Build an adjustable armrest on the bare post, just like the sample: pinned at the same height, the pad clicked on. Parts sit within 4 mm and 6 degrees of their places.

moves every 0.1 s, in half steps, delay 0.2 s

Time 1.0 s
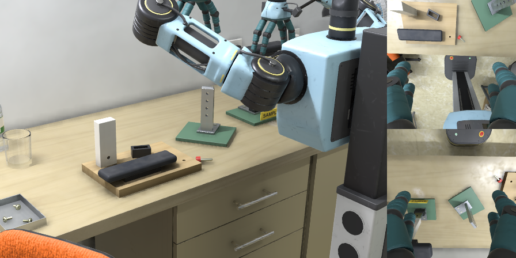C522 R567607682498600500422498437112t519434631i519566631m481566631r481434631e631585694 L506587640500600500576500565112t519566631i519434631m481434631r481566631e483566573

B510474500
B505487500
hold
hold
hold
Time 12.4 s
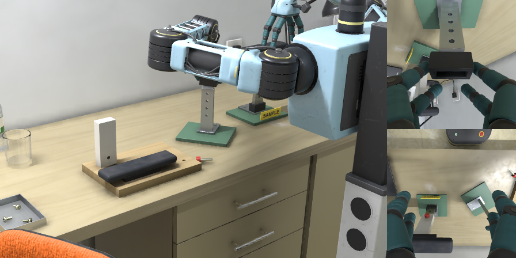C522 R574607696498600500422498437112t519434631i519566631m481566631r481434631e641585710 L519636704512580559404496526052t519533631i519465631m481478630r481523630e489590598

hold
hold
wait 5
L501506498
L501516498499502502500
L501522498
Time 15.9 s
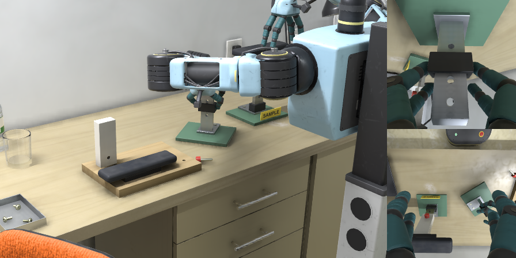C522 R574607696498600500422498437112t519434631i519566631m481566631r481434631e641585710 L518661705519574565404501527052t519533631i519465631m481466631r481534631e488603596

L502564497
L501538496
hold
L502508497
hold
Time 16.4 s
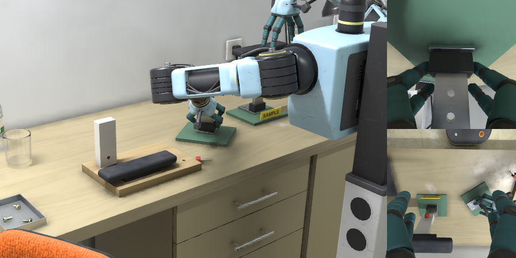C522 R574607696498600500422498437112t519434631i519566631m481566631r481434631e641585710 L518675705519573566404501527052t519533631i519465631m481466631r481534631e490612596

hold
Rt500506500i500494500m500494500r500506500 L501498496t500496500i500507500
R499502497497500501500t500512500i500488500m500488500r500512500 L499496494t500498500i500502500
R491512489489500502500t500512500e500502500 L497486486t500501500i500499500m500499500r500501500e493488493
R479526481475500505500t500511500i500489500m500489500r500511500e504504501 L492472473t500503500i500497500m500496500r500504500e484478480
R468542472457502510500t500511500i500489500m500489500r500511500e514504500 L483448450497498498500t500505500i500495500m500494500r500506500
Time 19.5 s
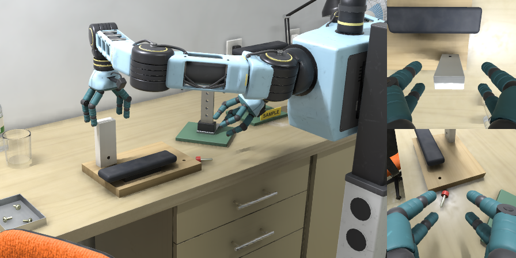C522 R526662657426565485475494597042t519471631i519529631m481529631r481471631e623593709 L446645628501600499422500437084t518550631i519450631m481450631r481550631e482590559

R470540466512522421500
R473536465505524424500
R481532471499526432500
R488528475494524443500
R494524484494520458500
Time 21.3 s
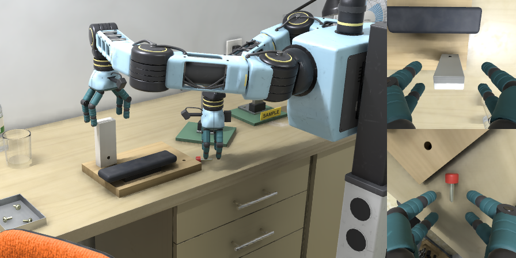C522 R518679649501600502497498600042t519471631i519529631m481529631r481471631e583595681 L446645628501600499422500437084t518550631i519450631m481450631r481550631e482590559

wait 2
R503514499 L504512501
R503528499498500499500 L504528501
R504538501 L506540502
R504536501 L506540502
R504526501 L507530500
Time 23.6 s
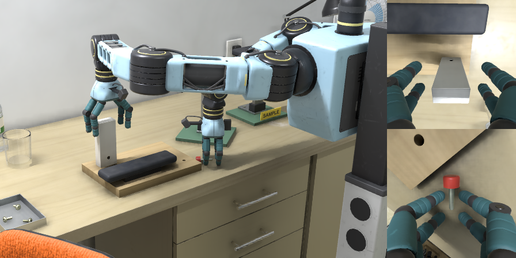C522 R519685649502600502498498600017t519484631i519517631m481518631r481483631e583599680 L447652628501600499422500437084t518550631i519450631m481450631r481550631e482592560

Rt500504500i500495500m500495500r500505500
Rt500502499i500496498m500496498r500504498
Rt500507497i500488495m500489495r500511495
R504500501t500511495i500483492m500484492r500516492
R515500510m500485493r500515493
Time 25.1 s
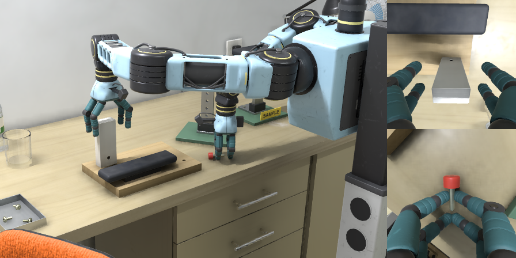C522 R528686656501600502498498600003t519491630i519510630m481506629r481495629e589595689 L447652628501600499422500437084t518550631i519450631m481450631r481550631e482592560

Rt500506497i500490496m500494497r500506497
Rt500504498i500493497m500496498r500504498
R500500500t500501499i500498499m500499499r500501499
R496498499t500499500i500501500m500501500r500499500
R481498499t500497500i500503500m500503500r500497500
R466496497t500495500i500505500m500505500r500495500
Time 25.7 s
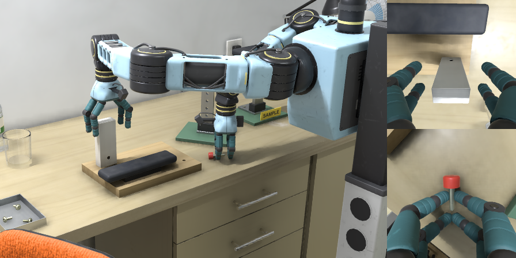C522 R528686657501600502498498600004t519490630i519511631m481507629r481494629e590595689 L447652628501600499422500437084t518550631i519450631m481450631r481550631e482592560

R450496496t500482500i500518500m500517501r500482501
R441498495i500516500m500518501r500481501
R440500496m500515501r500484501
R445502497m500509501r500491501
R463502497t500499501
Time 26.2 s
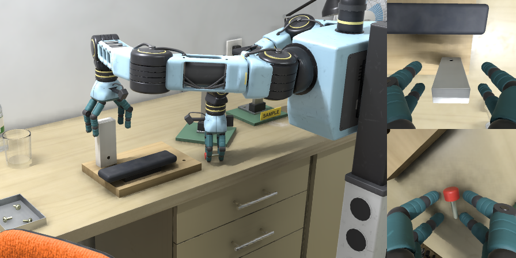C522 R519685656502600502498498600036t519474631i519526631m481523630r481478630e586598684 L447652628501600499422500437084t518550631i519450631m481450631r481550631e482592560

hold
hold
R500498500r500499500
hold
hold
R498498499500496500500
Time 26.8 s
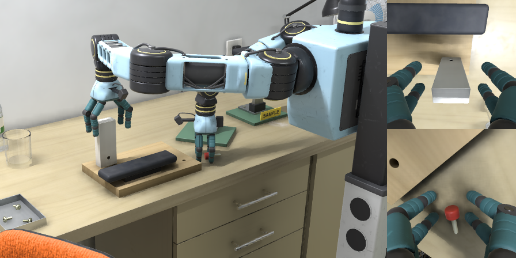C522 R513686656502600502498498600041t519471631i519529631m481528631r481472631e582601678 L447652628501600499422500437084t518550631i519450631m481450631r481550631e482592560

R497498498500490500500
R495498497499486502500
R493498496501486503500
R493498496501486503500
R492498497500486500500
R492498497500484500500
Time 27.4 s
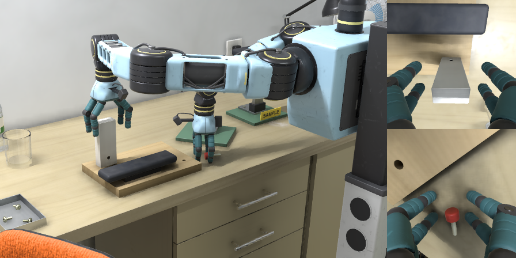C522 R512686655501600502492499600041t519471631i519529631m481529631r481471631e582602677 L447652628501600499422500437084t518550631i519450631m481450631r481550631e482592560

R492498497500486500500
hold
hold
hold
hold
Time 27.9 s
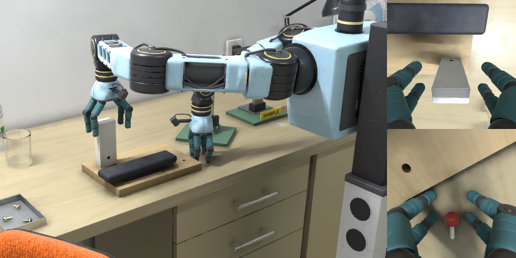C522 R510686655501600502482498598041t519471631i519529631m481529631r481471631e580603675 L447652628501600499422500437084t518550631i519450631m481450631r481550631e482592560

Rt500506500i500496501m500495500r500505500 Lt500495500i500505500m500505500r500495500
Lt500489500i500511500m500511500r500489500
Rt500506500i500495500m500495500r500505500 Lt500489500m500511500r500489500
Rt500506500i500494500m500495500r500505500 Lt500489500i500511500m500511500r500489500
Rt500506500i500494500m500495500r500505500 Lt500488500i500511500m500511500r500489500
Rt500506500i500494500m500495500r500505500 Lt500497500i500503500m500502500r500497500
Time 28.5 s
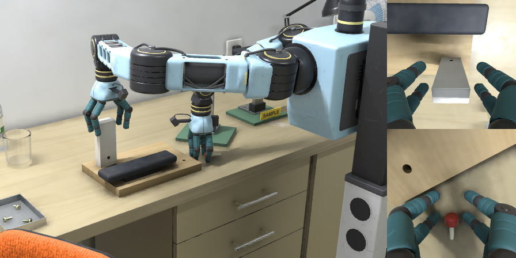C522 R510686655501600502482498598032t519477631i519525631m481524631r481475631e580603675 L447652628501600499422500437067t518541631i519458632m481458631r481542631e482592560

Rt500506500i500494500m500495500r500505500 Lt500492498i500512498m500512498r500488498
Rt500506500i500494500m500495500r500505500 Lt500483496i500526493m500527493r500474493
Rt500506500i500494500m500495500r500505500 Lt500474492i500538486m500539486r500462486
Rt500506500i500494500m500498500r500502500 Lt500482495i500527490m500534489r500466489
Rt500506500i500494500m500500499r500500499 Lt500511503i500485504m500503500r500497500
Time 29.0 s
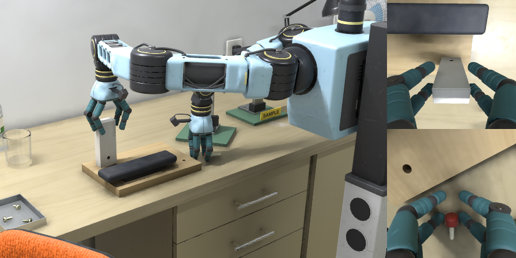C522 R510686655501600502482498598015t519486632i519517631m481518631r481482631e580603675 L447652628501600499422500437037t518527630i519474630m481467631r481533631e482592560

Rt500506500i500494500 Lm500504500r500496500
Ri500494500 Lt500516505i500476508
Ri500494500 Lm500506500r500494500
R503496499t500504498i500495498m500496499r500504499 L503496499m500507500r500493500
R503482499501498503500t500511494i500484491m500484494r500516494 L504482498r500492500
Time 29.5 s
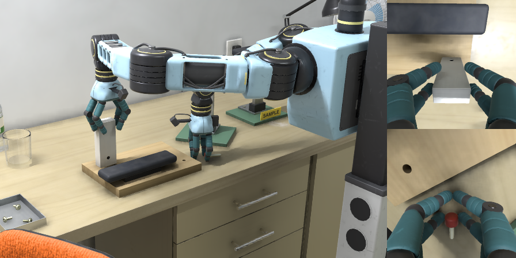C522 R510686655501600502482498598000t519494632i519509632m481518631r481482631e580603675 L447652628501600499422500437036t518527631i519475630m481467631r481533631e482592560

R502466501503494507500t500520488i500473482m500471486r500529486 L506464499500502500500m500508499r500491499
R503448507507482522500t500524483i500466473m500464478r500536478e518446538 L514444507502506501500m500509499
R504438515514468536500i500466474 L527430520501512503500m500510499r500490499
R507436522522456550500 L551424543502522504500m500511498r500489498
R508440527529448558500t500522485 L577422565502530504500m500511498
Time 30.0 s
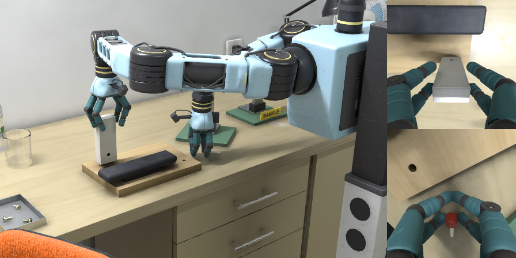C522 R509682655497600503479496598000t519497630i519506631m481515630r481485630e581599678 L447648628501600499422500438042t518529631i519471631m481467632r481533632e482591559

R509446530535444559500 L596426583502536504500m500512498r500488498e501470549
R509452530541444558500 L606430590502538504500m500512498e503464560
R509456530546448557500 L608436594502540504500m500513497r500487497
R509460530549450557500 L609440596504540505500m500514497r500486497
R509464533554454555500 L611444600504540505500
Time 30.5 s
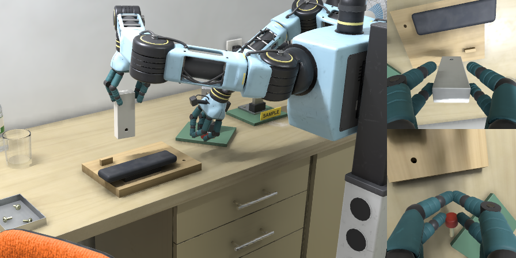C522 R509670661457589516455463582000t519497630i519506631m481515630r481485630e591583689 L461634641498600501411499454042t518529631i519471631m481467632r481533632e482585566

R507466536559456556500 L613446601505540503500m500515497r500485497
R508468539563462557500 L614450602505540503500m500515496
R507468540564468555500e538560540 L615450601505540503500m500516496r500484496
R507474540561474550500e544574542 L615454601505540503500m500517496
R508482542553482543500e547584538 L617456602506540502500m500517496r500483496
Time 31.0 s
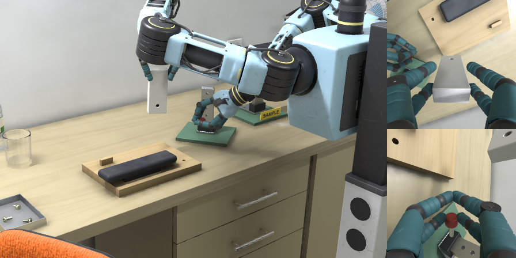C522 R509662668422558524456422544000t519497630i519506631m481515630r481485630e600583696 L483623661495600504402496480042t518529631i519471631m481467632r481533632e485579582

R512488544539490531500e550574533 L616460604506540502500m500518496r500482496
R513494542526494519500e551558529 L613464601506540502500
Re536536519 L603472590506538502500m500519496
R506500516 L586482576506534502500m500519495r500481495e561490571
L560498554506526502500m500520495r500480495
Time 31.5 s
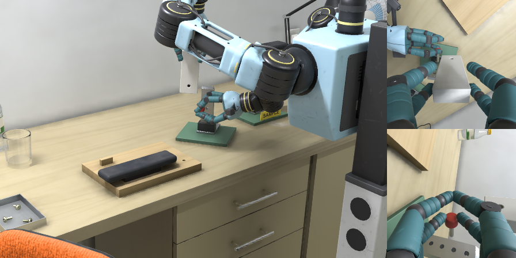C522 R511658677407527527475404511000t519497630i519506631m481515630r481485630e609596703 L505614682495600508400495508042t518529631i519471631m481468631r481532631e495574603

L536508536506518502500
L517512518504510501500m500521495r500479495
hold
Lm500522494r500478494
Lm500523494
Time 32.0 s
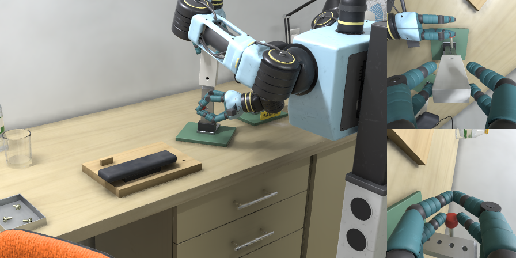C522 R511658679407524527477403508000t519497630i519506631m481515630r481485630e611598705 L517614693496599511403493525042t518529631i519471631m481468631r481532631e504574613

Lr500477494
Lm500524494
Lr500476494
Lm500525493r500476493
Lr500475493
Lm500526493
Lr500474493
R499498497 L501498496m500527493
Lm500527492r500473492
Lm500528492
hold
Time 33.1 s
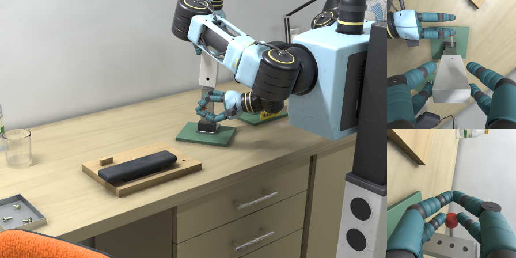C522 R511658679407524527477403508000t519497630i519506631m481515630r481485630e611598705 L517614694496599512404493526042t518529631i519471631m481468631r481532631e503574613

Lm500529492r500472492
hold
Lm500530491r500471491
L501500496503502499500
L502506494508502498500r500470491
L500510493511502498500m500531491
L502514494m500531490r500469490
L502512494506500499500m500532490
L503510495r500468490
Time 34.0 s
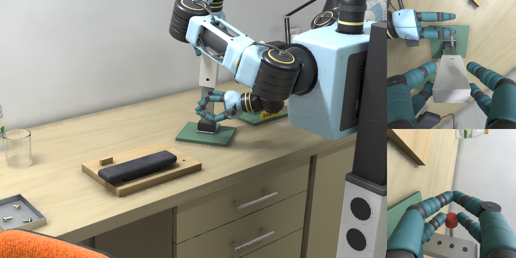C522 R511658679407524527477403508000t519497630i519506631m481515630r481485630e611598705 L517615693497599515404493526042t518529631i519471631m481468631r481532631e501574611

L501508498
L499504504m500533489r500467489
L497502508
L498500511498500499500m500534489
L496500514494500498500r500466489
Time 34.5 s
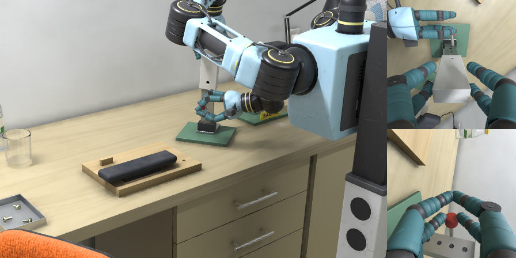C522 R511658679407524527477403508000t519497630i519506631m481515630r481485630e611598704 L517618693497599517404493526042t518529631i519471631m481468631r481532631e500576610

L494500516489500498500m500535488r500466488
L494500516485500497500r500465488
L497500515482500495500
L499500512483500496500m500536488
L501500506m500536487r500464487
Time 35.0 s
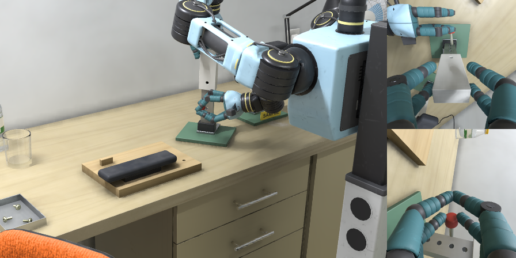C522 R511658679407524527477403508000t519497630i519506631m481515630r481485630e611598704 L516618696499599512404496526042t518529631i519471631m481468631r481532631e504576614

hold
Lm500537487r500463487
hold
Lm500538486r500462486
hold
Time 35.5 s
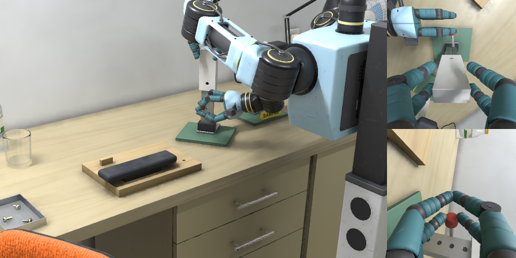C522 R511658679407524527477403508000t519497630i519506631m481515630r481485630e611598705 L516618697501600504404500527042t518529631i519471631m481468631r481532631e509577619

L502510497
L503528495m500539486
L502552494m500539485r500461485
L501568496
R502498501 L501570496m500540485r500460485
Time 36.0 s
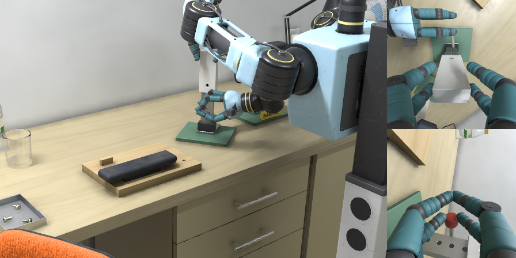C522 R511658679407524527477403508000t519497630i519506631m481515630r481485630e611598705 L516621697501600504404500527042t518529631i519471631m481468631r481532631e509577619

R504498508 L502558497m500540484r500460484
R507498512 L504538498r500459484
hold
L502506497
hold
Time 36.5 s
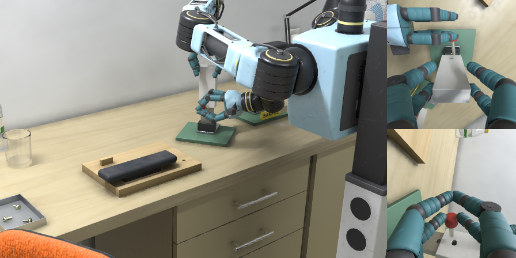C522 R511657680407524527477403508000t519497630i519506631m481515630r481485630e612598705 L516633697501600504404500527042t518529631i519471631m481468631r481532631e506583618

hold
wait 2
R502500501 L501500498
R502500504 L501502498
R504500508
R505500511e519512508
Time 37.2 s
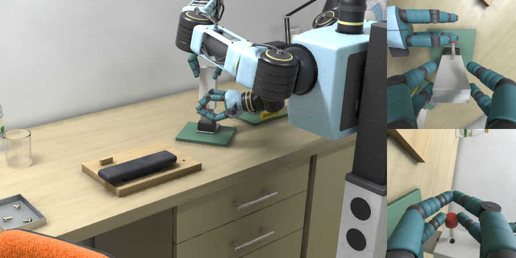C522 R512658681407524527477403508000t519497630i519506631m481515630r481485630e612598705 L516633697501600504404500527042t518529631i519471631m481468631r481532631e506583618

R506500513
R506498513500502500500
R504498515502506501500e514514504
R501500498500500500500e500502500
Re494496498
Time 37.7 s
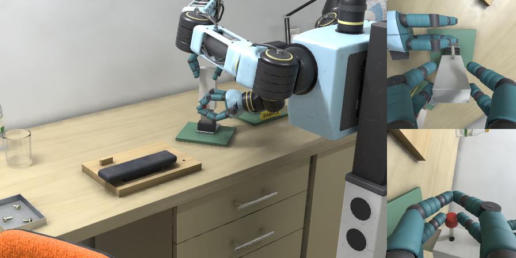C522 R512658682407525527477403508000t519497630i519506631m481515630r481485630e615599706 L516634697501600504404500527042t518529631i519471631m481468631r481532631e506583618

hold
hold
hold
hold
R499496494502506501500
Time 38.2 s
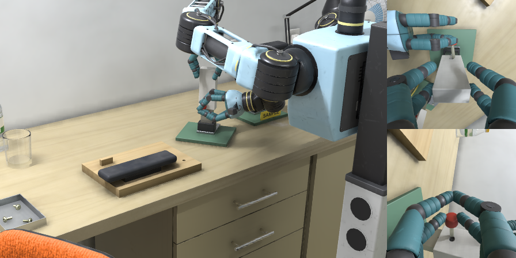C522 R512658682407525527477403508000t519497630i519506631m481515630r481485630e614599706 L516634697501600504404500527042t518529631i519471631m481468631r481532631e506584618

R497496491502512501500
R495496489502516501500 L501496498
R496496488502516501500
R498496492502514501500
hold
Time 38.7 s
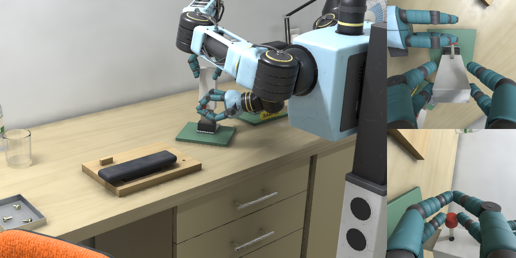C522 R512658681408524531478403509000t519497630i519506631m481515630r481485630e612600705 L516634697501600504404500527042t518529631i519471631m481468631r481532631e506584618

R499498497
hold
hold
L502498497
hold
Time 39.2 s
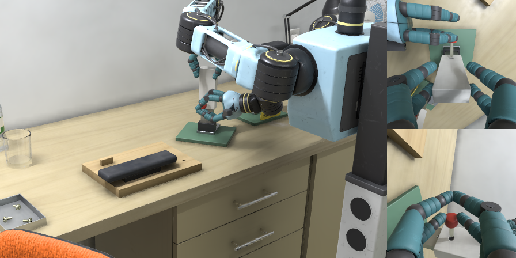C522 R511657681410523537478403509000t519497630i519506631m481515630r481485630e610601704 L516633697501600504404500527042t518529631i519471631m481468631r481532631e506584618

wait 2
R502500501502500497500
R502502504505500496500
R504502508
R505500511503502499500
R506500513
R504498512500504500500
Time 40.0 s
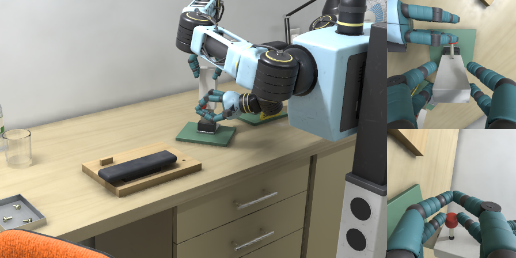C522 R511658681410524537477403508000t519497630i519506631m481515630r481485630e610601704 L516633697501600504404500527042t518529631i519471631m481468631r481532631e506584618

R504500512503506499500
R504498512503508499500
R504500512503510499500
R503500514503512499500
R503500514503512499500
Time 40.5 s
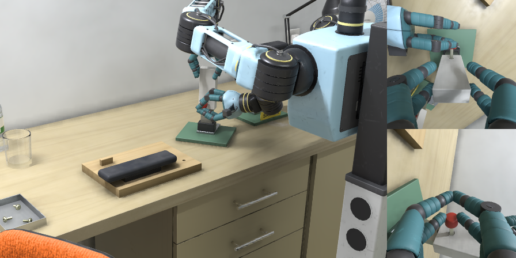C522 R512658684412524541477403507000t519497630i519506631m481515630r481485630e611601704 L516633697501600504404500527042t518529631i519471631m481468631r481532631e506584618

R504500512503514499500
R502500511503514499500e487504491
R502500511506516499500e482500491
R502498511506516499500
R504500512506516499500
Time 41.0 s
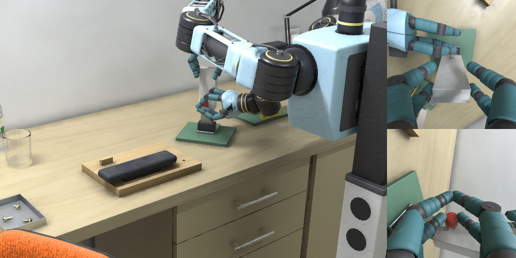C522 R512658688416524549477403508000t519497630i519506631m481515630r481485630e609602703 L516633697501600504404500527042t518529631i519471631m481468631r481532631e506583618

R502498511504516498500
R501500513503518499500
R503498509503514499500
hold
hold
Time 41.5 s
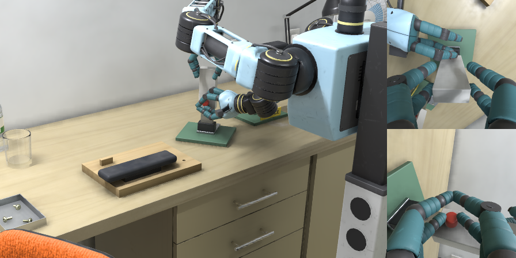C522 R512658691422523558477403507000t519497630i519506631m481515630r481485630e606603702 L516633697501600504404500527042t518529631i519471631m481468631r481532631e506583618

R502500501
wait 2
L501496498t500503500i500497500m500539485r500461485
Rt500516490i500473481m500471484r500529484 L501492498t500515500i500485500m500528491r500472491
Rt500496498i500495494m500491495r500510495 L502478497t500522500i500478500m500519497r500481497
R504498498t500479501i500519500m500511500r500490500 L502464494m500516498r500484498
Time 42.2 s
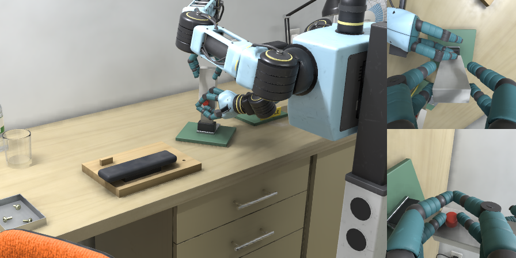C522 R512658691423523560477403507000t519497630i519506631m481515630r481485630e605604701 L516633697501600504404500527045t518531631i519470631m481468631r481532631e506583618

R506498484t500475502i500525502m500516501r500484501 L493446481500504500500m500512498r500487498
R514496464t500478502i500524503m500516501r500481502 L481438461500510500500m500509499r500490499
R538494436m500511501r500488501e492504494 L462450427500518500500m500506499r500494499
R564494418m500504500r500496500e493510493 L442478396499524502500m500493501r500507501
R583496426e504510501 L429508379497526501500m500479501r500522501
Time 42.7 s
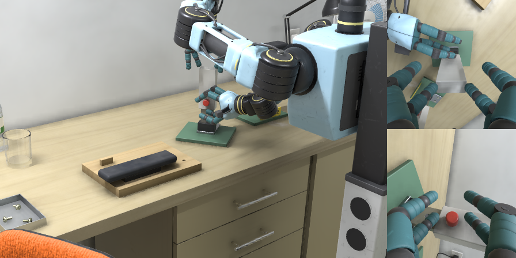C522 R514658688423523560477403507040t519472631i519528631m481530631r481470631e605604701 L515626694501600504404500530086t518551631i519449631m481473631r481526631e505580616

R588500451m500499500e516508508 L423530370497528501500m500477500r500523500
R569502500e533496519 L424544368496526499500r500517499
R545502544e546484528 L426554369496526499500
R522502568e547480527 L428560373494526501500m500496499r500504499
R511502567e541478522 L427568375494526501500
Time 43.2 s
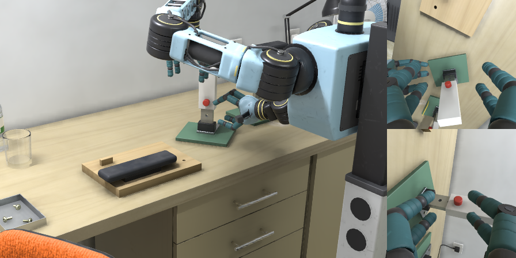C522 R528658679423523560477403507046t519469631i519531631m481531631r481469631e607605702 L500628671501600504411499546086t518551631i519449631m481452632r481548632e489581595

R505502547e526488512 L429572376494526501500
R503500524 L429576376496526499500r500501500
L432578378496524499500
L433580381497524501500
L435582385496524502500
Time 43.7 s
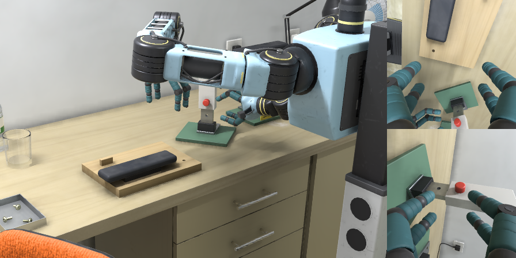C522 R530658689423523560477403507046t519469631i519531631m481531631r481469631e614602706 L485642646501600502421499561086t518551631i519449631m481449631r481551631e482588570

L437586389496524502500
L443588397496522502500
L451586412498520503500
L466576436498516503500
L481562461499512502500
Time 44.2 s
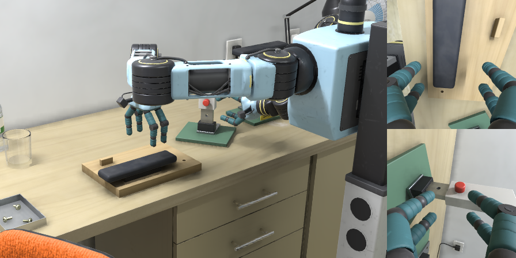C522 R530658689423523560477403507046t519469631i519531631m481531631r481469631e614602706 L472659624500600500432500573086t518551631i519449631m481449631r481551631e483595550

L492540480
hold
hold
hold
hold
